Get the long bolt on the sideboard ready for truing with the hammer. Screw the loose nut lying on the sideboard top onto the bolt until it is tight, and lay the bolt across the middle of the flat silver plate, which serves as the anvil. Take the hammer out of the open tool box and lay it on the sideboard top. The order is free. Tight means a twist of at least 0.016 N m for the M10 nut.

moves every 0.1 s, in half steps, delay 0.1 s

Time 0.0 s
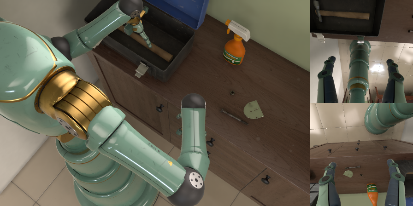C569 R516772333500600500419500559083t500451596i500549597e508703276 L474756402500600500581500441083t500550596i500451597e419732377

R497498499 L497498499
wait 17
Rt500501500i500499500 Lt500499500i500501500
R501502502502504499500t500508499i500489497 L499500498503504496500t500491499i500511497
R507506506504510498500t500512496i500488496 L504500498506510493500t500488496i500512496
R515510508505520497500t500511494i500489493 L508500498508516489500t500489494i500512493
R521514512507526497500t500509491i500488489 L512500497510522484500t500491492i500512490
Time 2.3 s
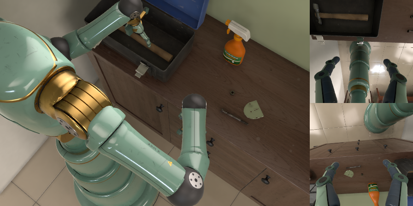C569 R517773333500600501421500562070t500458596i500539596e507704276 L475756402502600502578499438070t500541596i500461595e418732377

R526518512509530496500t500513491i500490491 L514500498513526481500t500487491i500511491
R527520514511534495500t500511494i500490495 L516500497515526480500i500509494
R527520516511534495500t500508497i500497498 L516500497515528480500t500493496i500503498
R530520517511532495500t500505499i500495500 L516500497516528482500t500496499
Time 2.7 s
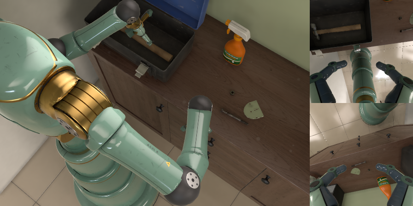C569 R523777336504600507437497578042t500473586i500526585e505708277 L479757401516598510566496425041t500527586i500474585e415734377

R530520517511534495500 L518500496516528482500t500498500i500502500
R527520516511534495500i500497500 L516502497515528480500
R527520516509534496500 L516502497515528480500
R527520516509534496500 L516500497515528480500
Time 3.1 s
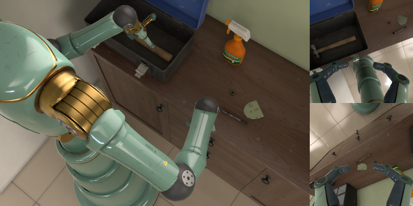C569 R530782340510599513459492591032t500478585i500522585e503714281 L484757401533593515547498412036t500523585i500476585e411735378

R529520515510532493500 L517500499515528480500
R529520515510532493500 L517502499515526480500
R527520516509534496500 L516502497515526480500
R527520516511534495500 L516502497515528480500
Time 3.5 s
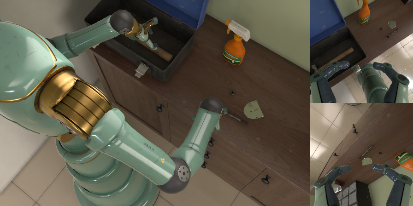C569 R537787344518597517482486597032t500478585i500521585e500720286 L489757401550585517528503404035t500523585i500477585e407736379

R529520515511534495500 L516500497515528480500e485498520
R529520515511534495500 L517500499515528480500
R530518517511532495500 L519502498515528480500
R530518517509532496500 L519502498515528480500
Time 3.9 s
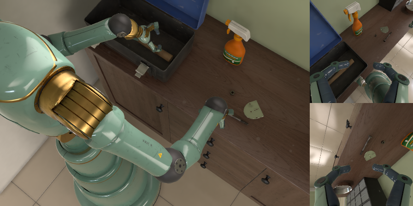C569 R544792347525595519507478597032t500478585i500521585e498725293 L493758400565575514508511401035t500523585i500477585e403736382

R529520515509534496500 L517502499515528480500
R527520516511534495500 L517500499515528480500
R527518514510532493500 L516500497516528482500
R524516513508528494500 L516500497516528482500
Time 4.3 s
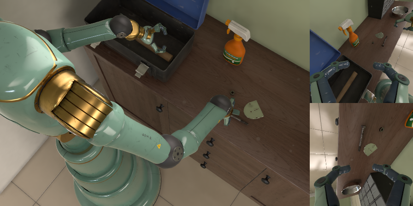C569 R551796351533592519530471591032t500478585i500521585e497728303 L498758400578562506490523403035t500523585i500477585e402735386

R516512510505522497500 L516502497513526481500
R510506506504514498500 L515502499512524483500
R503502501 L511500499509518487500
R500498500502502499500 L506498499506512490500
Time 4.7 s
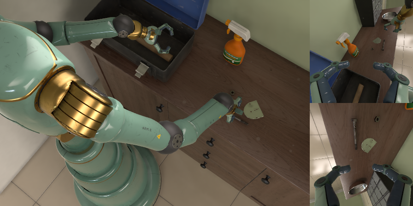C569 R556800353538591517544466583032t500478585i500521585e497728311 L503759399586551496475535410035t500523585i500477585e403732392

hold
hold
R495498498
hold
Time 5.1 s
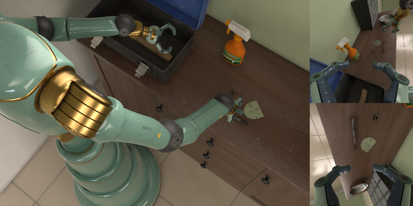C569 R556800353539590517545465582032t500478585i500521585e497728311 L504759399588548493472539412035t500523585i500477585e403730394

hold
hold
R496496500 L495498498
R495494498 L493496499
R495494498 L495496498
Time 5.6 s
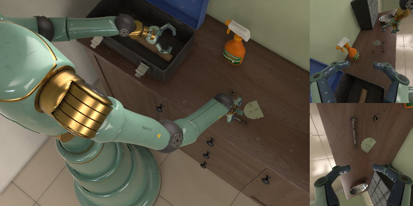C569 R556800353539591517545465582032t500478585i500521585e497729311 L504759399587548493472539412035t500523585i500477585e403730394

hold
hold
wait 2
L496498502504502500500
L497496504513502499500
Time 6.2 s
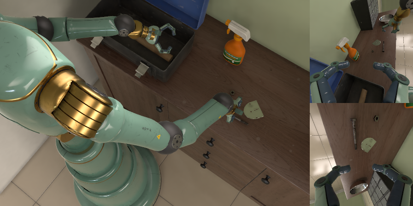C569 R556799353539591517545465582032t500478585i500521585e497729310 L503759399587548493472539412035t500523585i500477585e403730394

L499496507521502497500
L502494510527504496500e505492511
L503492512536508496500e507488514
L503488516546510494500e505490511
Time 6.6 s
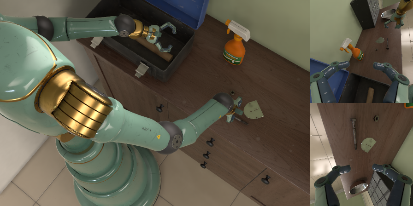C569 R556799353539591517545465582032t500478585i500521585e497729310 L504758401588547498471551419035t500523585i500477585e403730395

L505486515554510492500e505492511
L507482514560512492500e508492512
L508476512566516491500e508490512
L509472509573520490500e508488512
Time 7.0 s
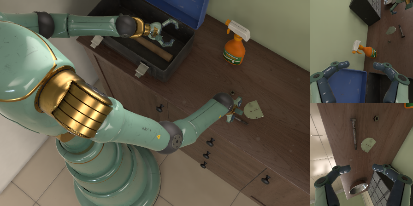C569 R556799353539591517545465582032t500478585i500521585e497729310 L506755404591541508468579448035t500523585i500477585e404728397

L511468504577524490500e509488514
L511466495582528490500e509486514
L509466487588530490500e509486515
L508470479590534489500e509486514
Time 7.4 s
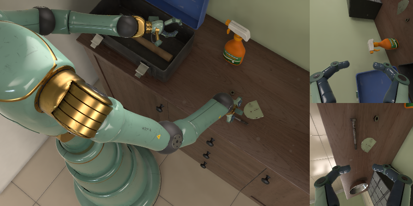C569 R556799353539591517545465582032t500478585i500521585e497729311 L509749405595528512471595506035t500523585i500477585e405726400

L507474472592536490500e509486514
L503482468593538491500e509484515
L498490463594540493500e507484514
L495498461597542494500e507484514
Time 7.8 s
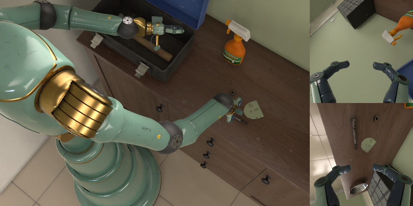C569 R556799353539591517545465582032t500478585i500521585e497729311 L511743399599516500489568572035t500523585i500477585e407722403

L491508462596542497500
L486518467595542500500
L483524473593542500500e505486511
L480530481589540502500e504488509
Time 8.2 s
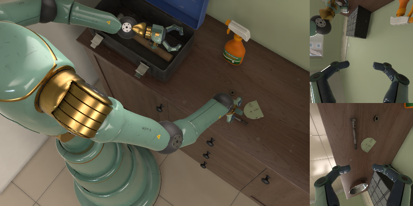C569 R556799353539591517545465582032t500478585i500521585e497729310 L510746391596520481518503598035t500523585i500477585e408719407

L480532490585536502500e504488509
L479532499582534501500e505488511
L478530504579532503500e503486512
L480528509572528504500e505484511
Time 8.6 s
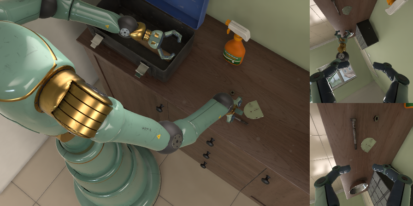C569 R556799353539591517545465582032t500478585i500521585e497729310 L506754389589537473544445571035t500523585i500477585e409716409

L483524515567524502500e504484509
L484520518560522501500e504486509
L486516518552520502500e504488509
L488512517545516501500e505490506
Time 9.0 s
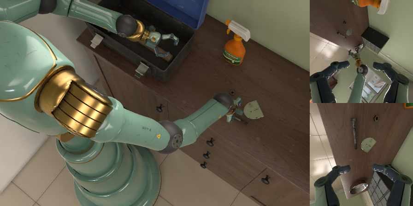C569 R556799353539591517545465582032t500478585i500521585e497728311 L503760393584551480555421526035t500523585i500477585e409714411

L490508516538512500500e504490505
L493506512529510500500e504492505
L493504508521508501500
L495500504
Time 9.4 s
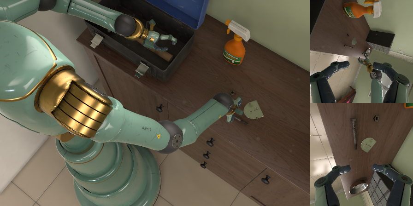C569 R556799353539591517545465582032t500478585i500521585e497729311 L501762396581557487557418497035t500523585i500477585e409712412

hold
L497498499502500499500
hold
hold
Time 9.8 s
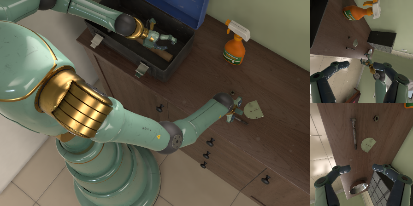C569 R556799353539591517545465582032t500478585i500521585e497729310 L501763397581558488557418492035t500523585i500477585e409712412

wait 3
Re500506500 Le502500504
hold
Re501514493 Le501506506
Re501516488 Le499508507
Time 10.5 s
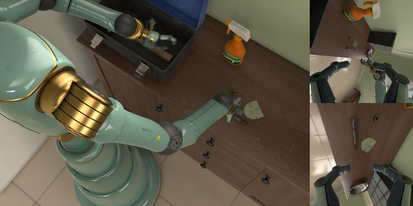C569 R556799353539591517545465582032t500478585i500521585e496730310 L501763397581558488557418492035t500523585i500477585e409713412

R497496499e503518488 Le500508509
Re502518490 L497496499e500508509
Re502520490 Le500510509
Re503522488 Le498510510
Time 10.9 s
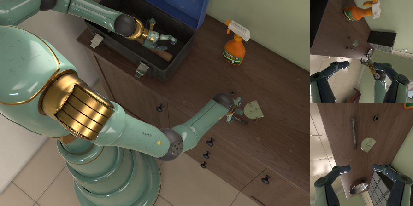C569 R556799353539591517545465582032t500478585i500521585e497734306 L501763397581558488557418492035t500523585i500477585e408715414

Re505524487 Le499512512
Re505524487 Le499512512
R497496499e505526487 L496496500e499512512
Re506528489 Le499514512
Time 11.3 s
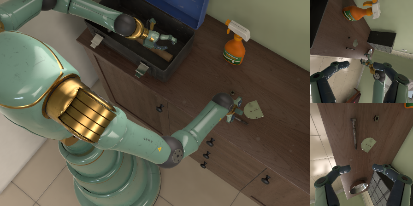C569 R556799353539591517545465582032t500478585i500521585e497739303 L501763397581558488557418492035t500523585i500477585e408718416

Re507528488 Le501516511
Re507530488 Le501516511
Re508532489 Le501516513
Re508532489 Le501518513
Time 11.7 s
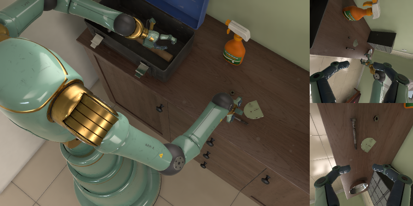C569 R556799353539591517545465582032t500478585i500521585e498745299 L501762397581558488557418491035t500523585i500477585e407722419

Re508532489 Le501518513
Re509532491 Le501516513
Re510532493 Le502516510
R497496499e510530493 Le502516510
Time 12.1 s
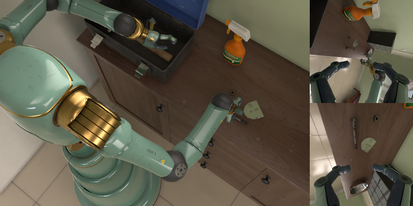C569 R556799353539591517545465582032t500478585i500521585e500752296 L501762397581558488557418492035t500523585i500477585e407726421

Re511530495 Le502516510
Re511530495 Le502516510
Re512530497 Le504518509
Re513530499 Le503518507
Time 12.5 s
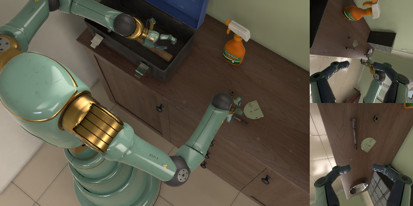C569 R556799353539590517545465582032t500478585i500521585e502759294 L501762397581558488557418491035t500523585i500477585e407730424

Re513530499 L497498499e503516507
Re513530499 Le503516507
Re512530501 Le503516507
Re512528501 Le503514507
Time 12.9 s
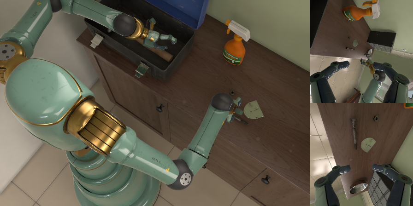C569 R556799353539591517545465582032t500478585i500521585e504765293 L501762397581558488557418491035t500523585i500477585e408734425

Re512528503 Le503514507
Re512528503 Le503516505
Re512528503 Le503516505
Re513528505 Le504516505
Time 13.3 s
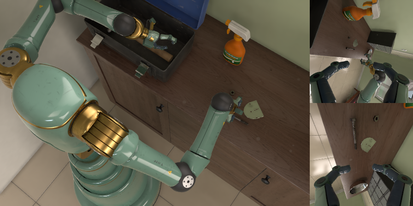C569 R556799353539591517545465582032t500478585i500521585e507771292 L501762397581558488557418491035t500523585i500477585e408737427

Re513528505 Le504518505
Re513528505 Le504516505
Re514528507 Le504516505
Re514528507 Le504518505
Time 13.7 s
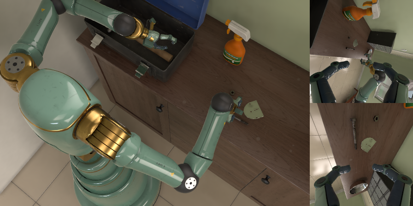C569 R556799353539591517545465582032t500478585i500521585e509777292 L501762397581558488557418491035t500523585i500477585e409741428

Re514528507 Le504518503
Re515528508 Le504518503
R497500499e515528508 Le505520502
Re515526508 Le505520502
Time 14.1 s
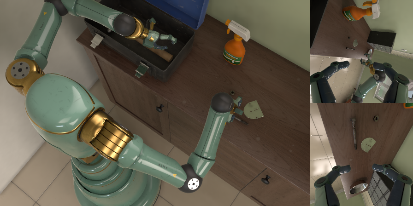C569 R556799353539590517545465582032t500478585i500521585e512784293 L501762397581558488557418491035t500523585i500477585e409744429

Re513522509 Le504516503
Re511518510 Le503514501
Re509516509 Le503514501
Re509516509 L497500499e503514501
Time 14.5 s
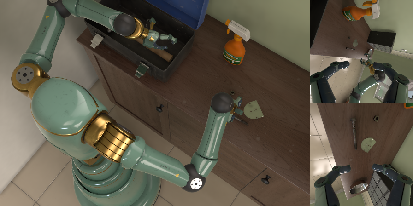C569 R556799353539591517545465582032t500478585i500521585e515788295 L501762397581558488557418491035t500523585i500477585e410748429

Re508514507 Le503512501
Re508512507 Le503510501
Re508510507 Le503510501
hold
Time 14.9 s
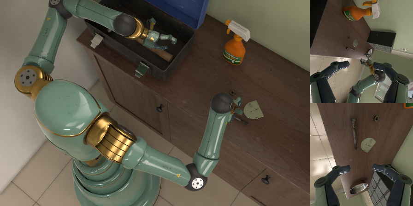C569 R556799353539591517545465582032t500478585i500521585e517791296 L501762397581558488557418491035t500523585i500477585e411750429

R497500499e504506505 L496500500e503508501
Re504508505
hold
hold
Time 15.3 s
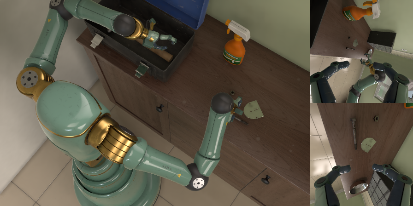C569 R556799353539591517545465582032t500478585i500521585e518793296 L501763397581558488557418491035t500523585i500477585e411751429

hold
L497500499
hold
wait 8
R496500502498498501500
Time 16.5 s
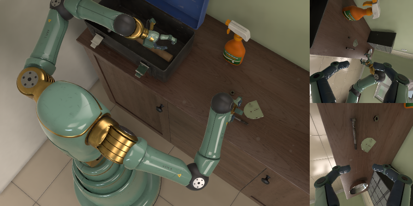C569 R556799353539591517545465582032t500478585i500521585e518793296 L501763397581558488557418491035t500523585i500477585e411752429

R494506511497494504500
R492512521499492507500e508492512
R491518528498488510500e512484512
R489524534495486513500e515480517
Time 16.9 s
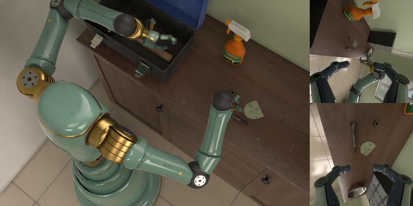C569 R555802357534592518542468585032t500478585i500521585e518792298 L501763397581558488557418491035t500523585i500477585e411752429

R488528536492486515500e517478523
R489532534491488518500e517474523
R492536526491490518500e517472521
R497538517491492518500e516470519
